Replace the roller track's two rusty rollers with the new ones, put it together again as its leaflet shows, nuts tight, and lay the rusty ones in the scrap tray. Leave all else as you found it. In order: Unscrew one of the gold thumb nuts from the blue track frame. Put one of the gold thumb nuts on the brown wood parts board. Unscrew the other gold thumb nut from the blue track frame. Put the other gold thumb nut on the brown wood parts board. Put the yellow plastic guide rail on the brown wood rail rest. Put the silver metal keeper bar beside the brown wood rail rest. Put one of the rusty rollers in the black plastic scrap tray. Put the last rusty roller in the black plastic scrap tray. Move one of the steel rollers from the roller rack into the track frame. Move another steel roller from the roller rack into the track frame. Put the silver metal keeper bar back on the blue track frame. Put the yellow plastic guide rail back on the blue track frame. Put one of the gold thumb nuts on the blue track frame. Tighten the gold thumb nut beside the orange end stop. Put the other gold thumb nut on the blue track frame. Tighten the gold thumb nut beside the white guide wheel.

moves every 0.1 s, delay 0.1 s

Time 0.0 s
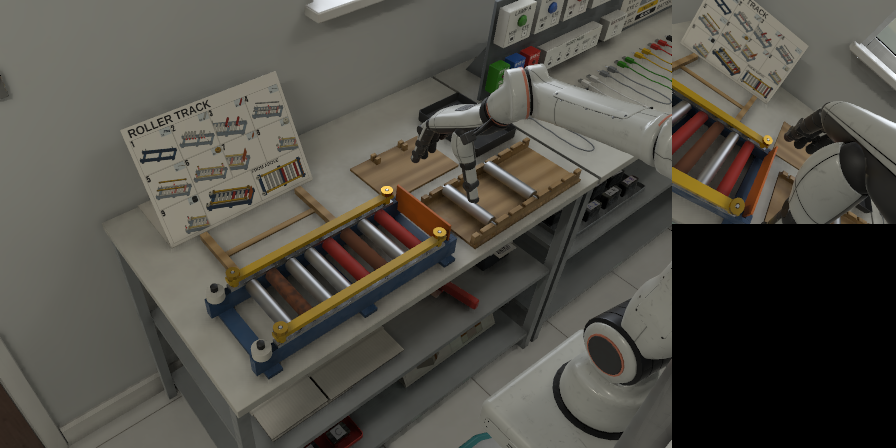C545 R558708501500600500441500581136t521485675i530648677m506649678r482650673l460647646e631626388

hold
B499504500
B498515500
B497529500
R498499498 B495542500
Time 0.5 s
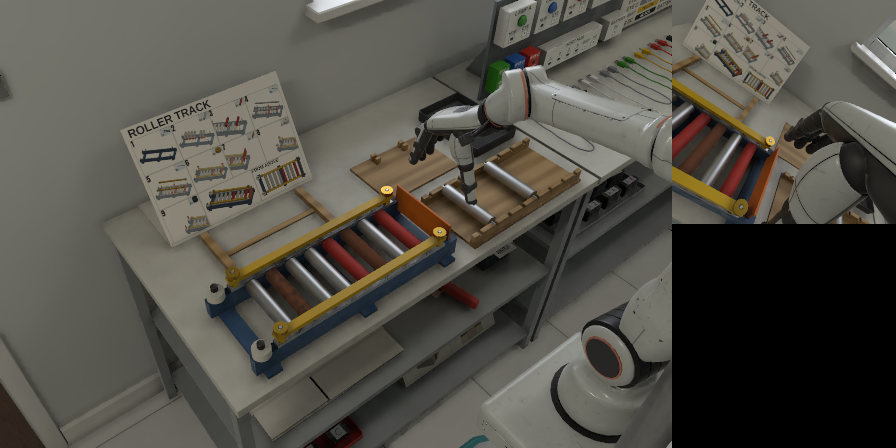C545 R556708499500600500441500581136t521485675i530648677m506649678r482650673l460647646e629626386

B494553499
B493558499
B493559500
B493555500
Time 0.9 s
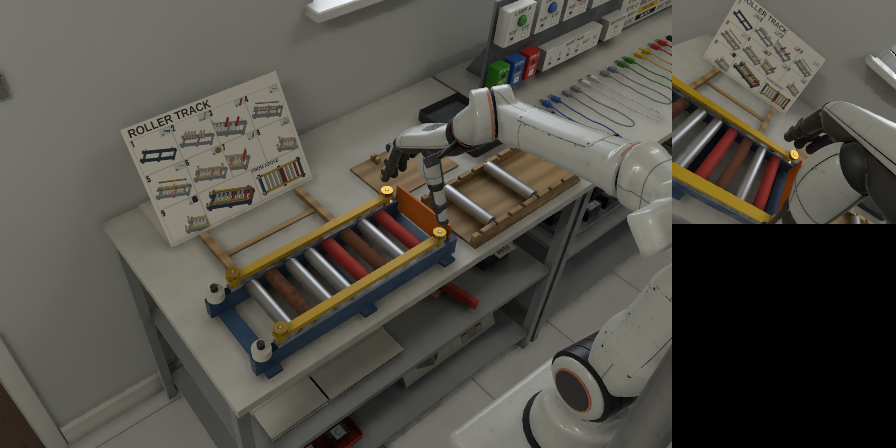C545 R538708483500600500441500581136t521485675i530648677m506649678r482650673l460647646e613626372

B494549500
B495537500
B497525500
R502500501
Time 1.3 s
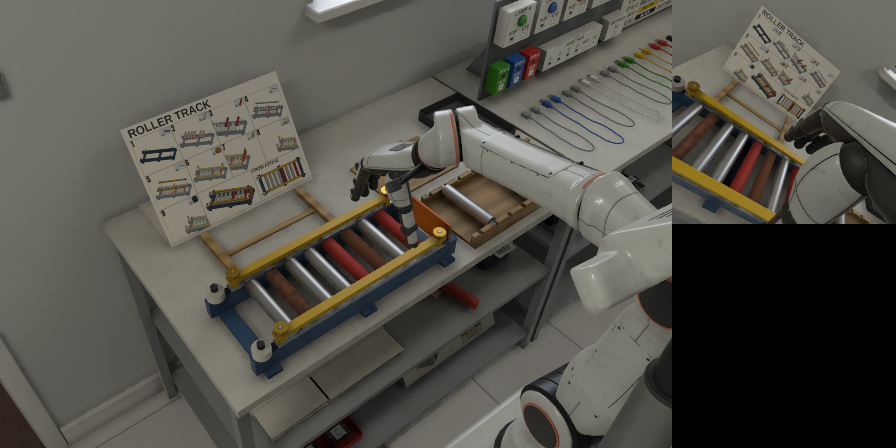C545 R524708469500600500441500581136t521485675i530648677m506649678r482650673l460647646e598626357

hold
hold
hold
hold
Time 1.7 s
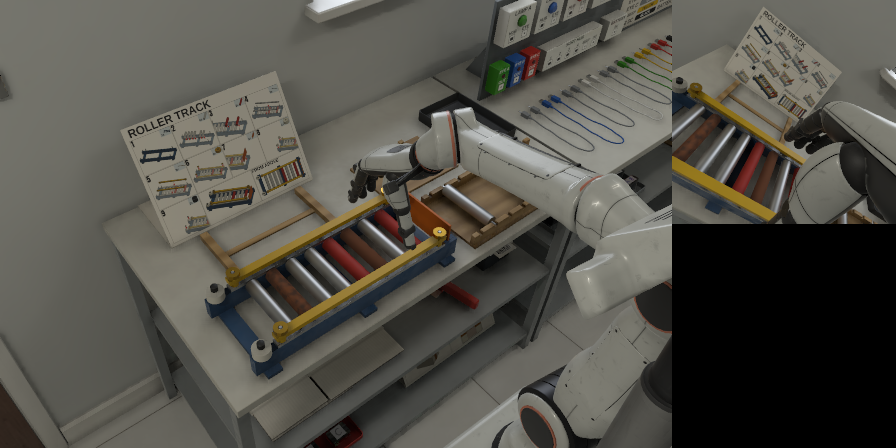C545 R524708469500600500441500581136t521485675i530648677m506649678r482650673l460647646e596626356

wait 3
Rr500498500
Ri502500500m501500500r500472500l501489505
Ri503500500m502500500r501427480l505450508
Ri503500500m503500500r503414438l510415480
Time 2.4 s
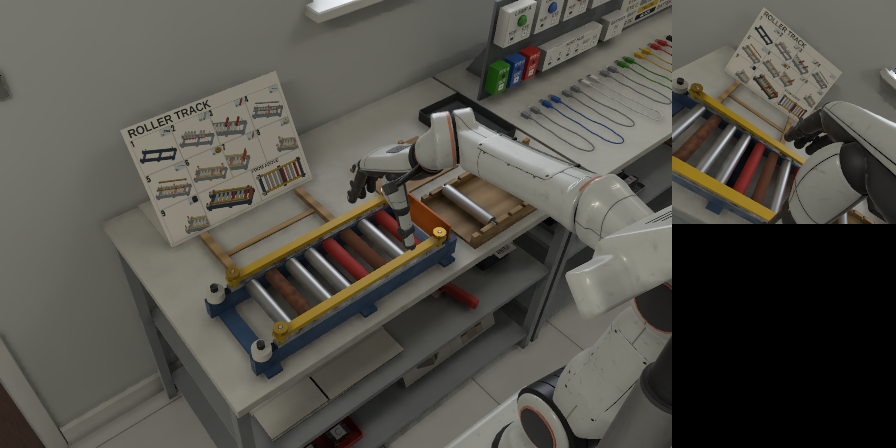C545 R524708469500600500441500581136t521485675i530648677m506649678r482641673l460644647e596626356

Rr503444427l509425439
Rr503482451l507464438
Rr501499485l501496461
Rr500500497l500501491
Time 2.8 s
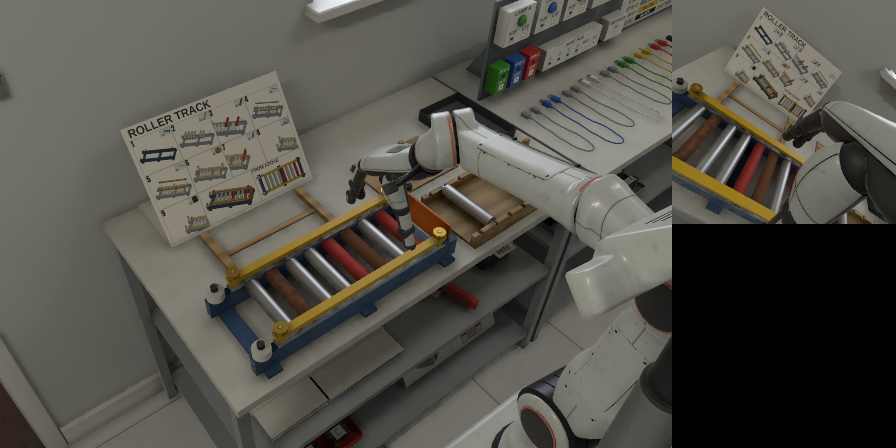C545 R524708469500600500441500581136t521484675i533648677m509649678r486557601l470553598e596626355

R501500500500502500500t500502501i500494501m500497500r500501494l500501495
R504502503500510500500t500508501i500489501m500492500
R507505505500520500500t500513501i500486500m500488500
R508506506500525500500t500513501i501489500m500488500
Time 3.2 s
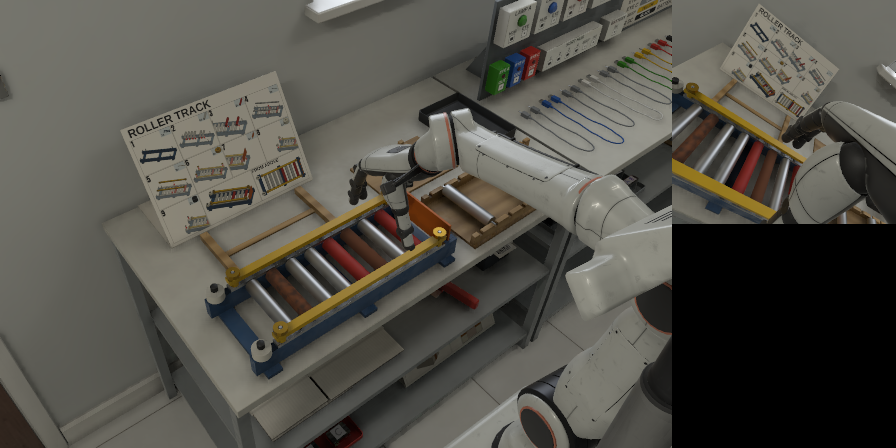C545 R524708469500600500446500584136t521486676i533641678m509646678r486557595l470555586e597626355

R508506507500525500500t500509501i501489500m500488500
R508506507501526499500i500487500m500488500
R509507507501527499500i500488500m500488500
R510508508501531499500t500501498i500488500m500488500
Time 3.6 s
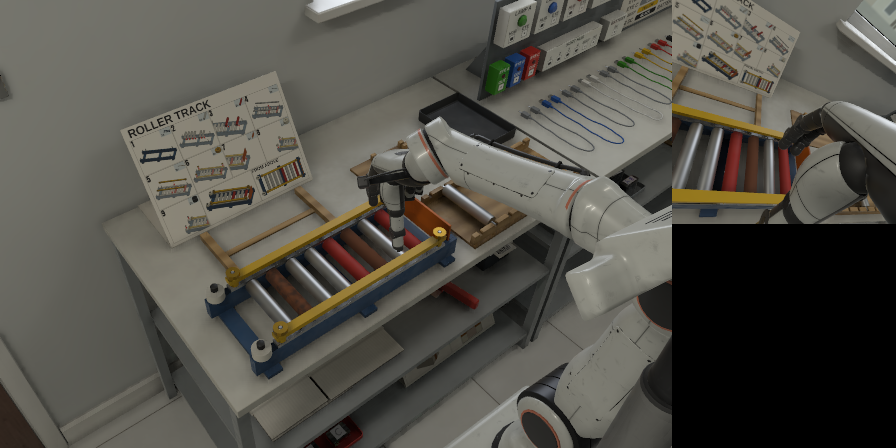C545 R528711472499600499481500598104t522501679i534625678m509629678r486557594l470556585e597626357

R511509509500534499500t500508499i500488500m500488500
R512510511500539499500t500510500i500488500m500488500
R513511512500543499500t500511500i500488500m500488500
R514512513500546498500t500511500i500488500m500488500
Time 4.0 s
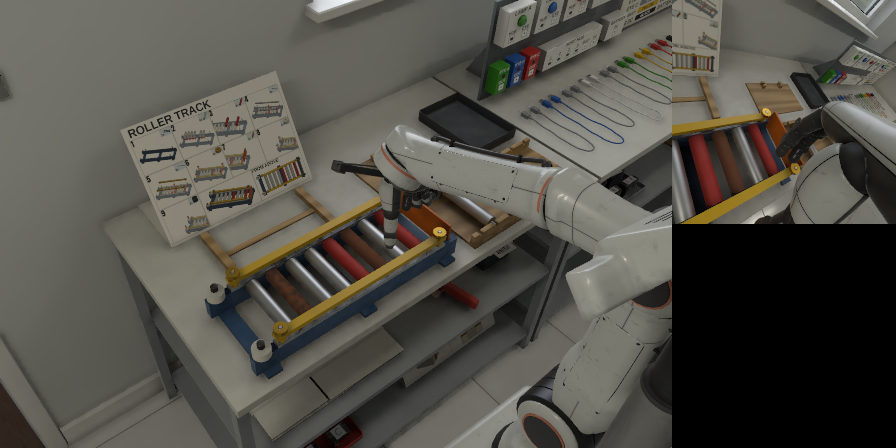C545 R533715476499600500533500594083t522507677i534609678m509614678r486557594l470556585e592625366

R515513513499547498500t500511500i500489500m500488500
R515513513499547499500t500511500i500495500m500488500
R516513513499547499500t500511500i500496500m500495500
R517513513499547499500t500512500m500496500
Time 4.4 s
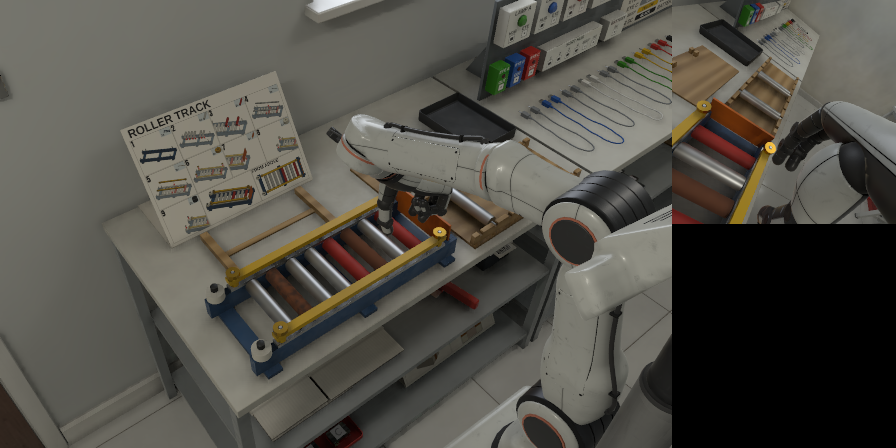C545 R539720481499600501586501552055t522521677i534596678m509598678r486557594l470556585e577627383

R517513512499547499500t500512500
R516512511499547499500t500504499i500498499m500497499l500500499
R515513512499548499500t501515496i499492498m500492497r500500497l501500497
R515513512499547500500t499504500i500501500m500501500r499500500l501500500
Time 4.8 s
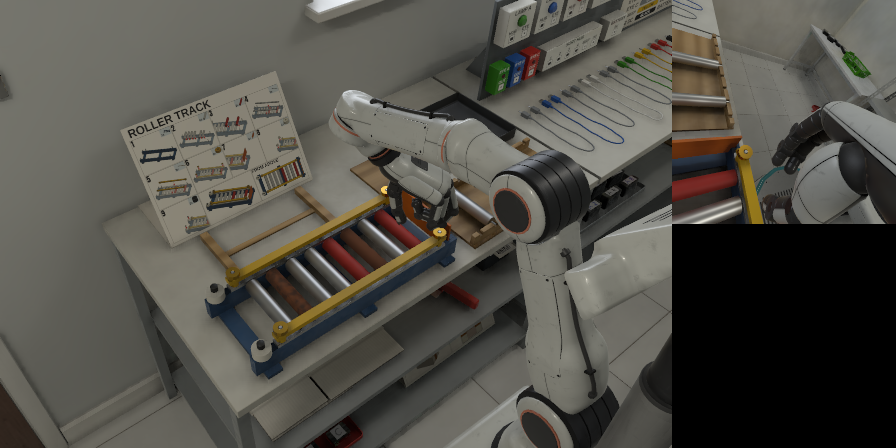C545 R546725486500600501599500483039t522534677i534594678m509594678r486557594l470556585e567635402

R516513512499546501500t500510498i499497499m500497499r500500499l501500499
R517512512499547501500t501521494i499492497m500492497r500501497l500501497
R517513511499547501500t500499501i500501501m500501501r500500501l500500501
R516513511500546501500t499491503i501507502m500506502
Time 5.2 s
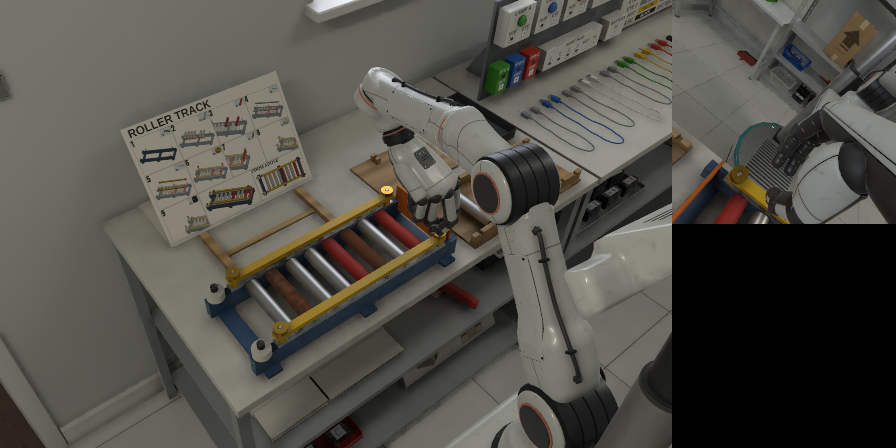C545 R552731491501600500564500423019t522548674i533588676m509589676r486557592l470556583e567646421

R516512511500546501500l500500502
R514510510500540501500l500500501
R512507508501531501500
R507504504501521502500
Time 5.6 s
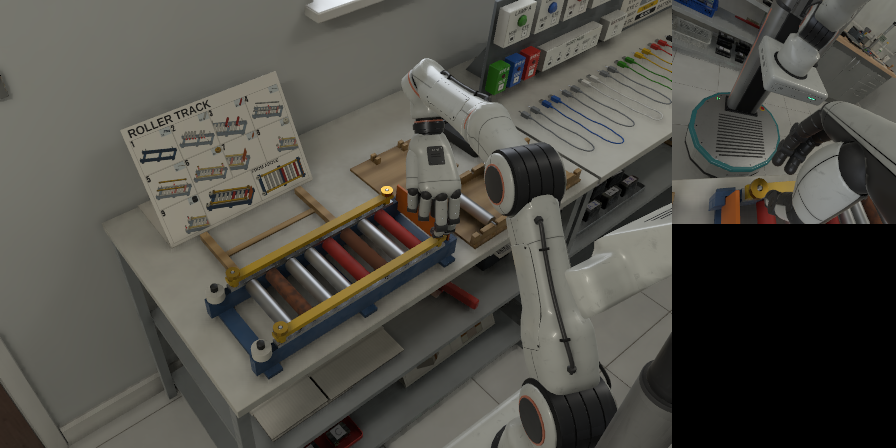C545 R558736496502600499503499400034t521539676i534595678m509594678r486557594l469556584e574653431

R503501501l501500500
R501499500501502501500
hold
R500499499
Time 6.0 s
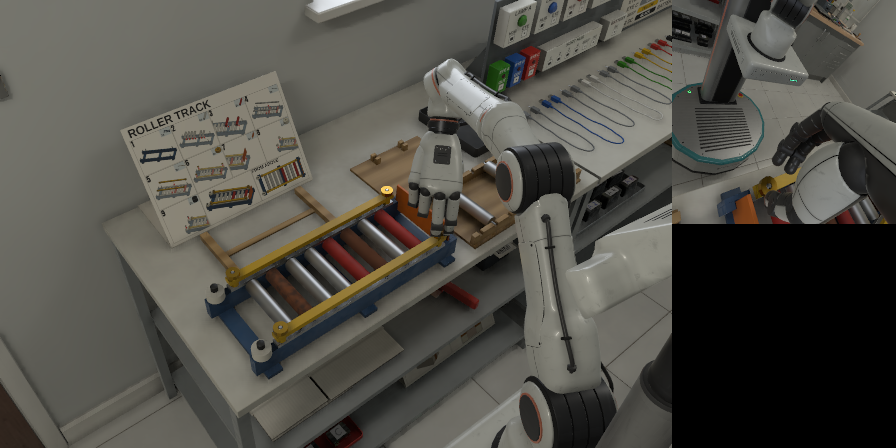C545 R560738498500600499484500401035t521539677i534595678m509594678r486557594l470556585e578653432

R500506499
R500517500
R501522501
R500515500500500501500
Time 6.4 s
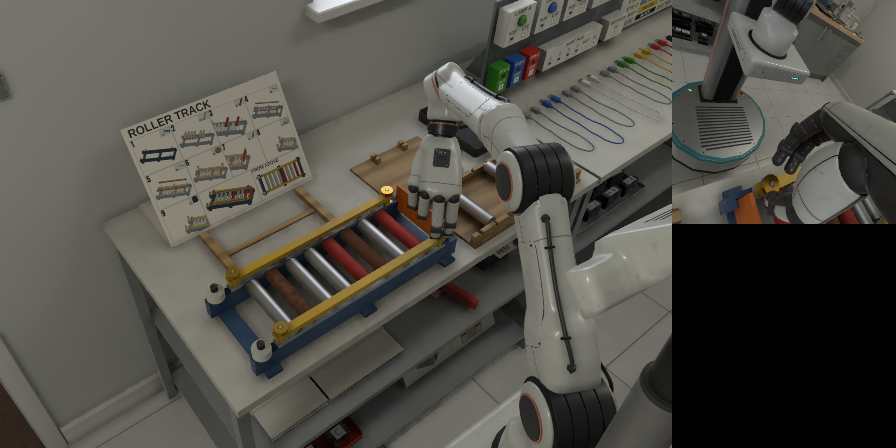C545 R560741498500600500484500401035t521539677i534595678m509594678r486557594l470556585e578654433

R500507499
R500503499
Rt500506500i500495500m500495500
R501500499500498500500t500511500i500489500m500489500
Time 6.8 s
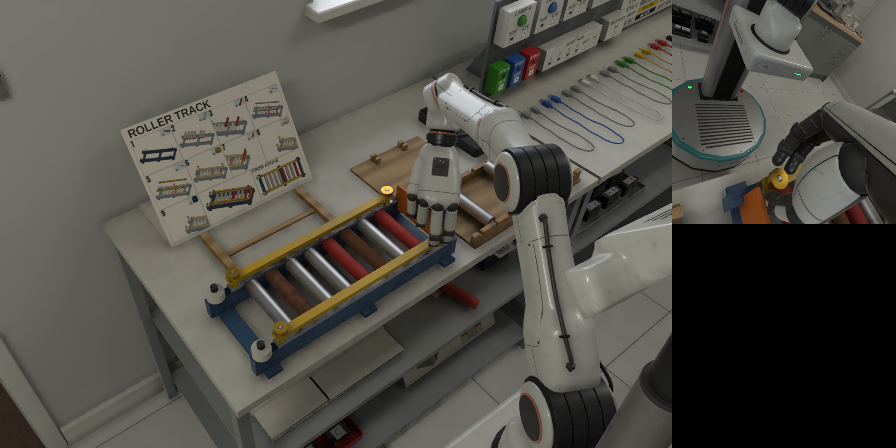C545 R560746498500600499484499401035t521539677i534595678m509594678r486557594l470556585e578655434

Rt500512500i500488500m500489500
R500499499500498500500t501502499i500500499m500500499
R500500500501498500500t502514495i498497497m500497497r500500497l500500497
Rt503527489i497490495m499491494r500500496l501500496
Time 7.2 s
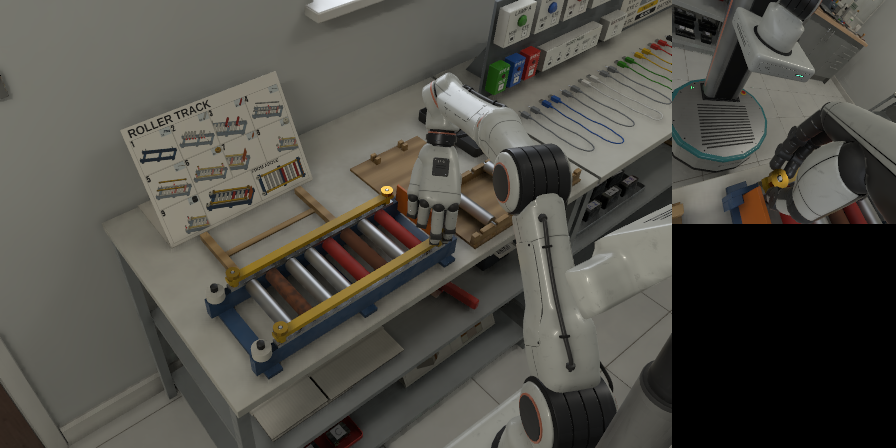C545 R560746498500600499487499401022t521544678i534587679m509588678r486557594l470556585e577655434

Rt503531488i497485495m499486494r500500496
Rr500500496l501501496
R500498498t503530489i498484495m500485494r500500496
Rr500501496l501501497
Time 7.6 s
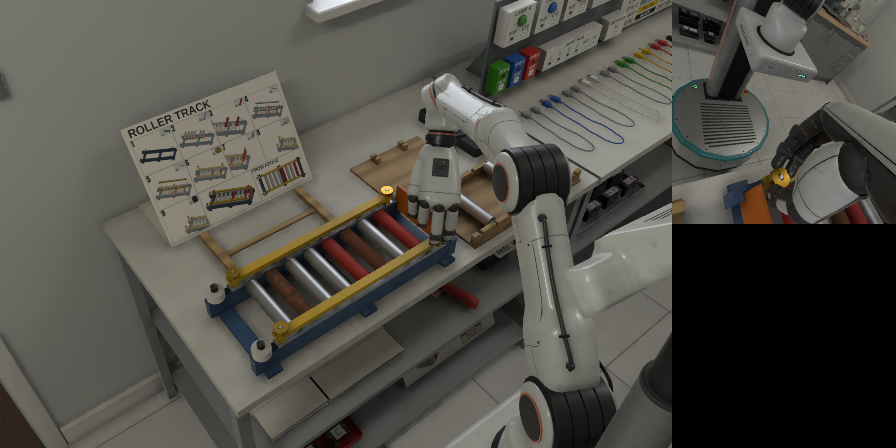C545 R560747498500600500488500401019t521547676i533588677m508588677r486557589l470556580e577655434

R500498498500499500500r500501496l500501497
R500497499500497500500r500501496l500501497
R500497499500485500500
R500498498500466500500m499486494r500501496l500501497
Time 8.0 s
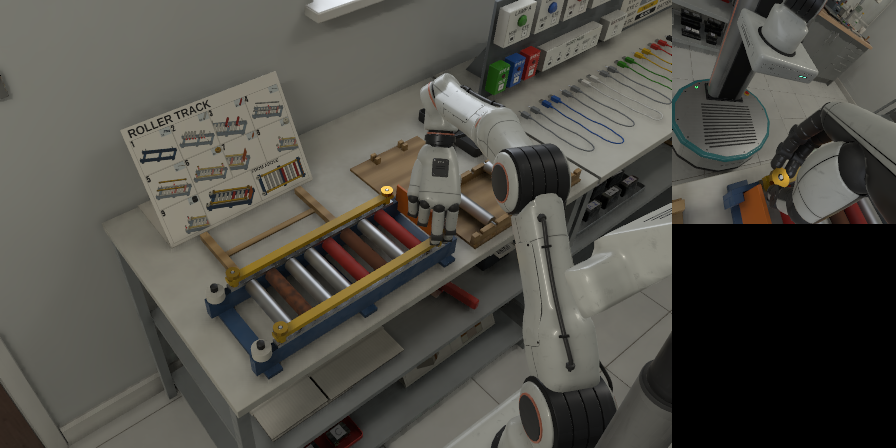C545 R560746498500600500490500401019t521547676i534588677m509587677r486558584l470558576e577655434

R500498498500453499500
R500498499501446499500
R500498499501444499500r499502499l500501499
R501497499500443498500
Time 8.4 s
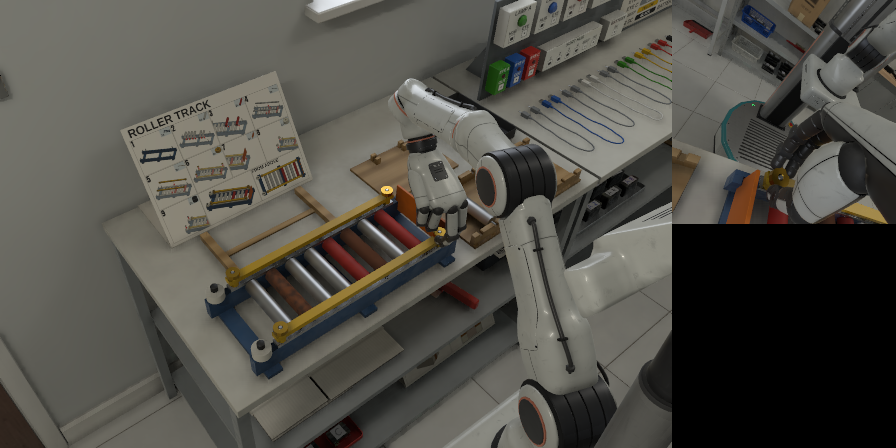C545 R559746498498600500551501414019t521547676i534588677m508587677r486558581l469559573e570653430

R501498499500456498500t501516495i499493498m500493497r500501500
R501498499501480499500t500501500i500501500m500500501r501499500l500499501
Rt500499500m500501500
R501499500500500499500t500499500i500502500m500502500r500499500
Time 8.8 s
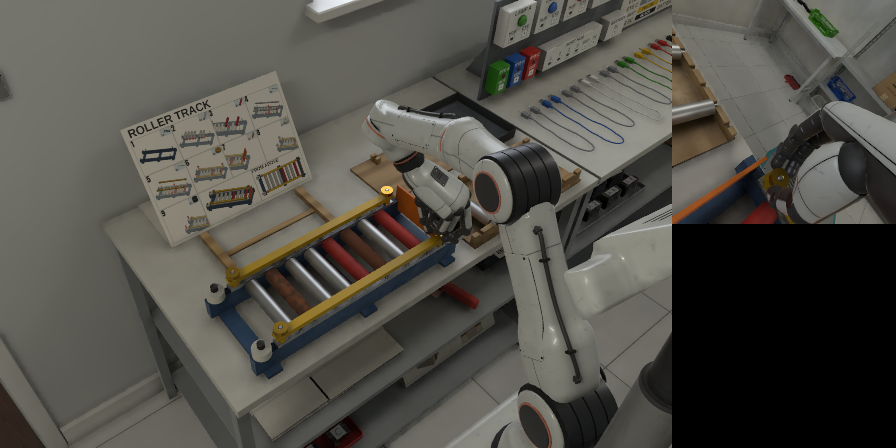C545 R559746498499600500591501459021t521545676i534588677m508587677r486559580l469559573e567644419

Rt500499499i500502500m500502499
Rt500499500i500503500m500503500l501500500
R501499499t500491500i500509500m500509500r500500504l501500502
Rt500490501i500507501m500508501r500499505l502496504
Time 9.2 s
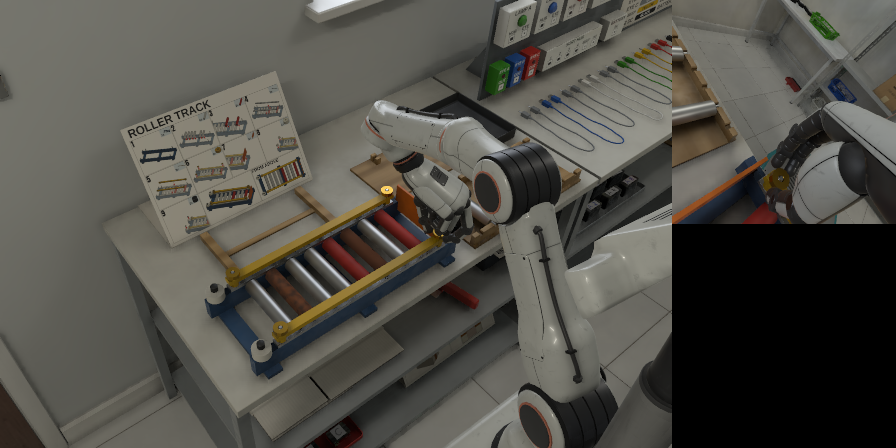C545 R560746498500600500592500460026t521543676i534591677m508590677r486558581l469559573e566645419

Rt500493500l501497508
Ri500502500r499499508l500499505
Rl500500505
Rr500500506
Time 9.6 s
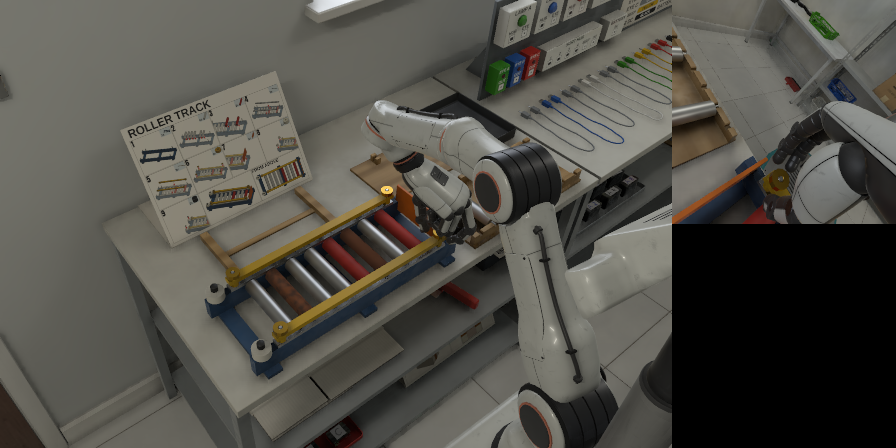C545 R560746498500600500591500460042t521534676i534598678m508598678r486557587l470556580e567645419

Rt500495500i500505500m500506500r500500503l501500503
R500498499t500491500i500509500m500509500
R505498497t500495500i500505500m500506500
R515498493t500492500i500507500m500507500
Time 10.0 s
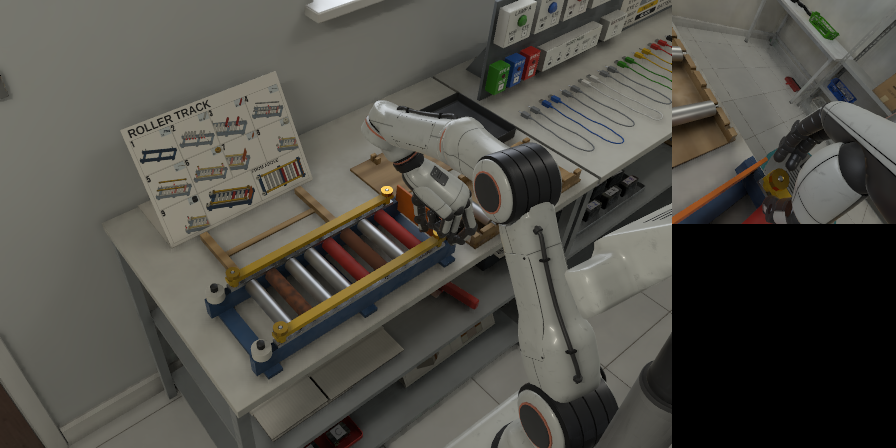C545 R560746498500600500591500460052t521530676i534603678m508603678r486557593l470556584e567645419

R517499493t500492500i500507500m500508500
R509499496
hold
Rt501499500
